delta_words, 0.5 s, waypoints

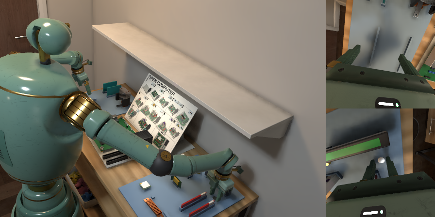R 331 937 837, 0 100 0, 54 0 -84, 30. L -373 841 1487, 20 97 16, 63 0 -78, 110. Base. Camera 964, 6 53 85, 99 -11 0

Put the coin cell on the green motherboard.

R right 1 down 5 near 2 L right 0 B500500500
